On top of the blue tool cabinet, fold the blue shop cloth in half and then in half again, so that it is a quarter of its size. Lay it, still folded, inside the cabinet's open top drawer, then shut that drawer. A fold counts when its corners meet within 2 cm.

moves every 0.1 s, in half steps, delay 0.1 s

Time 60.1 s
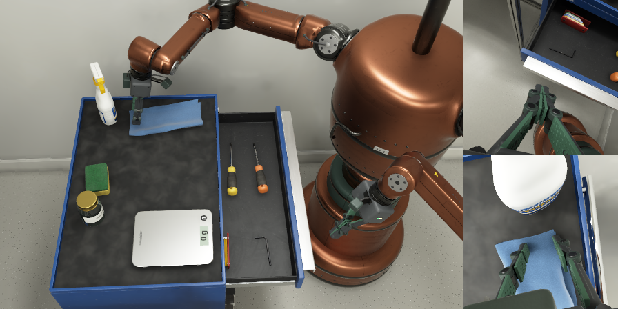C554 R429810519479598497485500599049e499759588 L579800407458590490477500597000e679773373

R500454500502484498496
R504444499506468499500
R526446501509446498500
R550452504511428496500
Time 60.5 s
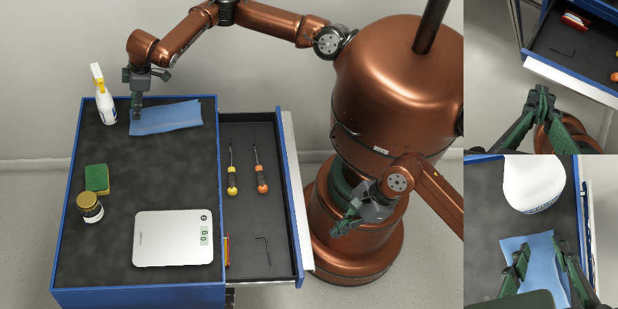C554 R429804519480598496477499597045e499756588 L579800407458590490477500597000e679773373

R580468509511416494500
R600482509511412494495
R612494509512412492500e546414555
R616498510514412493496e551396547
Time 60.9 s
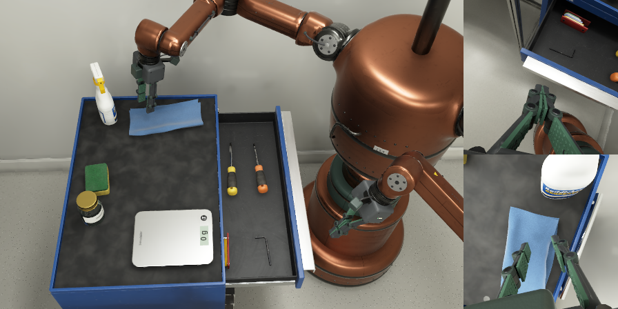C554 R440797520484599494436494577041e503748595 L578800407458590490477500597000e679773373

R618498510514412493500e561358529
R621498509512412492500e572332509
R618498510512412492500
R614502512512416492497
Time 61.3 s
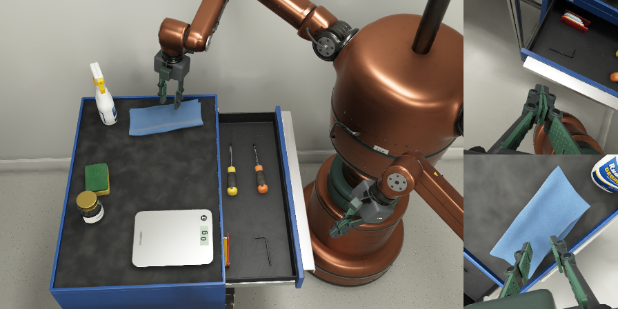C554 R460797522490599496406492534037e513725601 L578800407458590490477500597000e679773373

R594516509510428492500
R572530509508444493500
R544538505503466495500
R524538503
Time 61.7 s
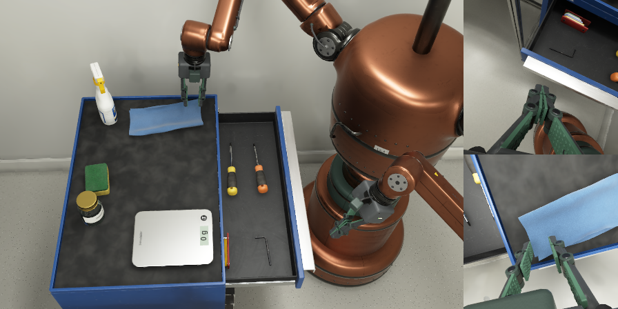C554 R477799524494600499401494489034e522709600 L579800407458590490477500597000e679773373

R510526500
hold
R502504500500500500500
hold
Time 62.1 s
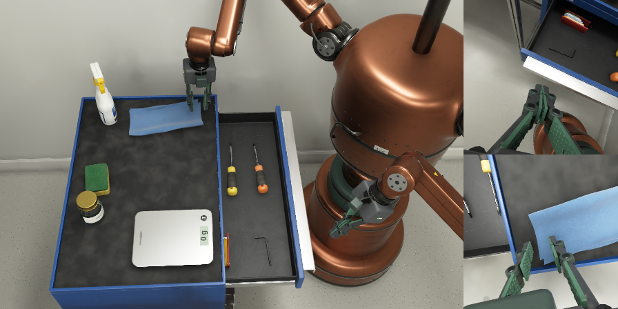C554 R480804524496600499402495482034e521709600 L578800407458590490477500597000e679773373

hold
hold
R494512501
R489522502500498500500
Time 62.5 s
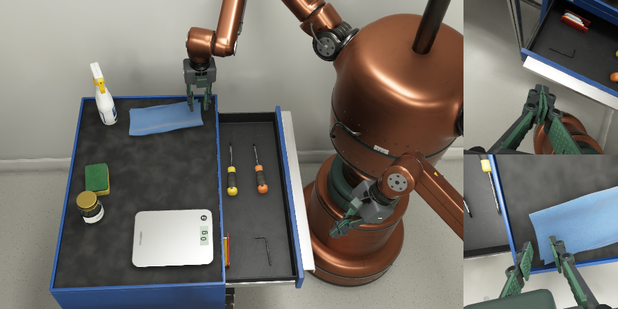C554 R480804524495600499402495482034e521709600 L579800407458590490477500597000e679773373

R489528502
R494524501
R498520500
R500516500
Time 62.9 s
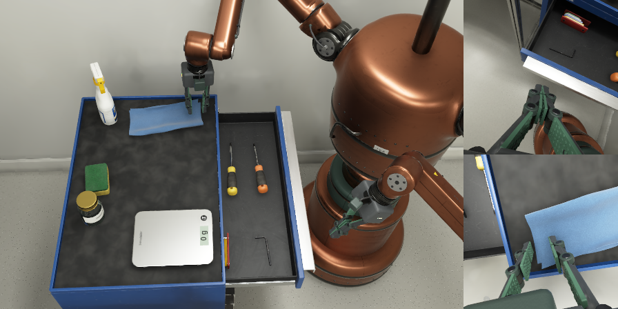C554 R478808524496600499402496481034e519713600 L578800407458590490477500597000e679773373

hold
hold
hold
R500506500
R500510500500500500495
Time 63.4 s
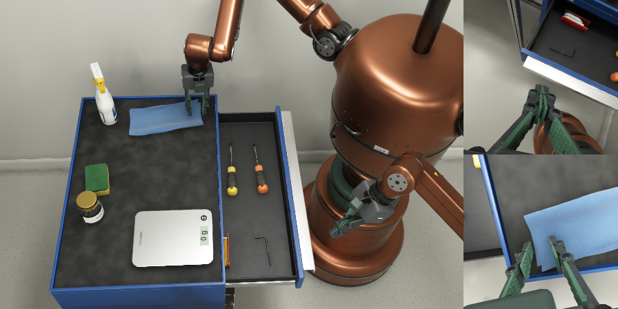C554 R478810524496600499402496481034e518714601 L579800407458590490477500597000e679773373

hold
R498510500500500500491
R494510499
R490510498500500502494
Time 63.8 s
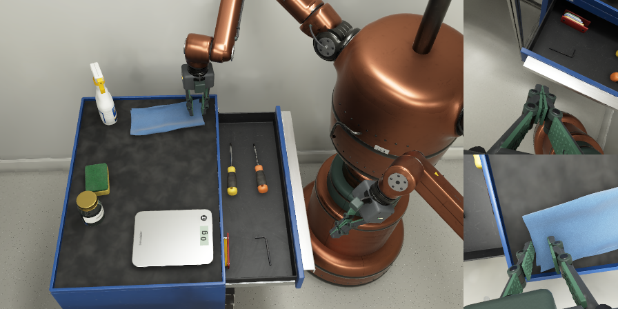C554 R479810524496600500402496481027e518715601 L579800407458590490477500597000e679773373

R490510500
R490510500500500502494
hold
R492508500500500500494
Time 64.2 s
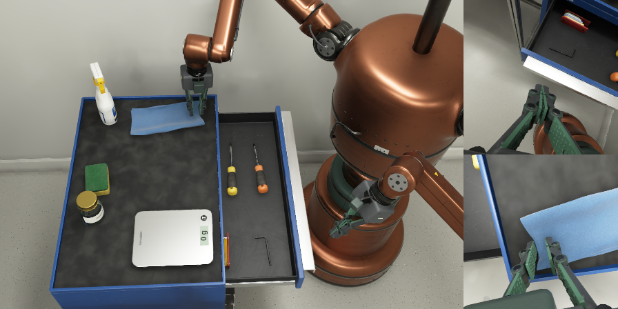C554 R477810524496600499402496481018e517716601 L579800407458590490477500597000e679773373

R492508500
R494508501500500500493
R494508501500500500494
R492508500
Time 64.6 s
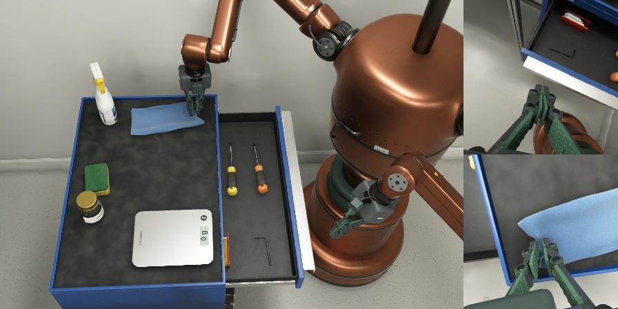C554 R476811524495600499402495481009e517717601 L579800407458590490477500597000e679773373

R492508500
R492508500
hold
R494504501 L500500500
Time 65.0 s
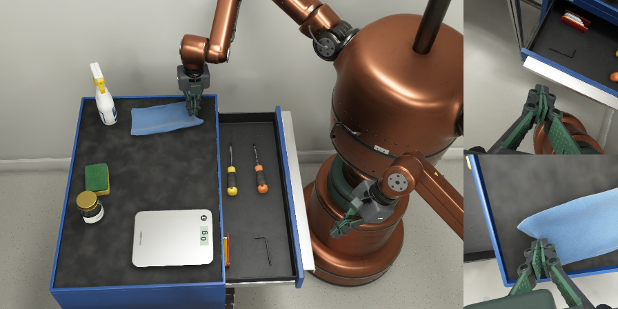C554 R475811523495600499402495480004e516719601 L579800407458590490477500597000e679773373

R488488500
R480470498
R473450494500500500495
R467436493
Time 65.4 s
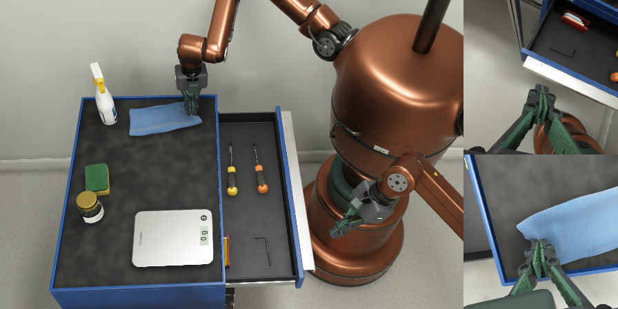C554 R473809523495600499402495481003e515720601 L578800407458590490477500597000e679773373

R457434491
R445436491500500498500
R435440490501502496500
R425446488
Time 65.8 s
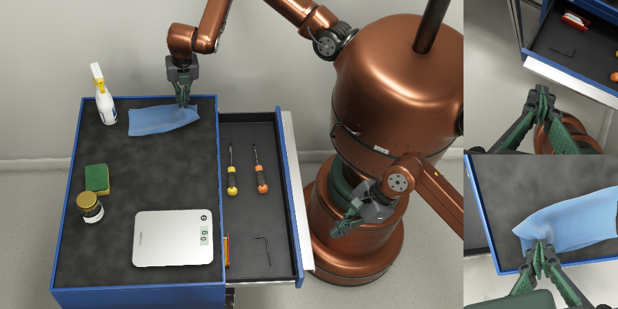C554 R466798522496600499402496480002e512728601 L579800407458590490477500597000e680773373

R415466486503500496500
R410488483e442580427
R414514482503500496500e455552431
R422532484502500498500e466536440
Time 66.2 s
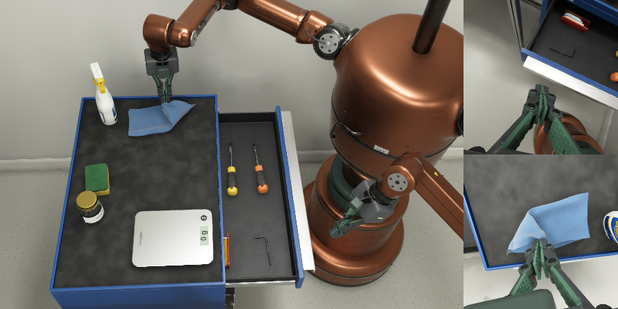C554 R452791519499600499402499481002e502746592 L579800407458590490477500597000e679773373

R435542488
R449542491
R468528495
R484514499
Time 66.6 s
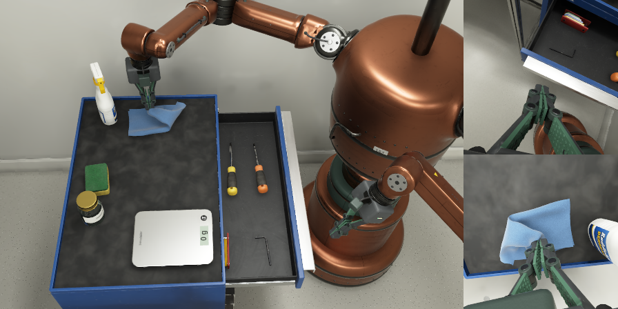C554 R440797517501600500402501481002e497752583 L579800407458590490477500597000e679774373

R496504499
hold
hold
R518484502500500498500
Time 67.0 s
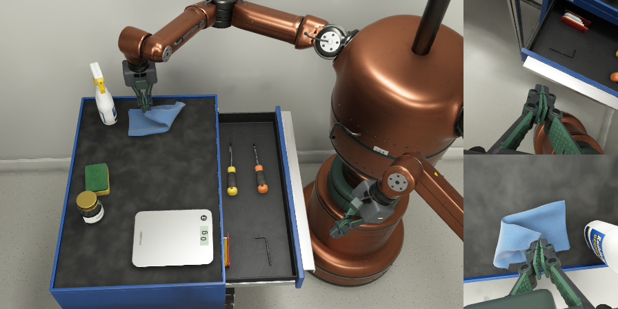C554 R438799516499600500402499481002e496753582 L579800407458590490477500597000e679773373

R536468505
R558456508
R573456511
R585470512
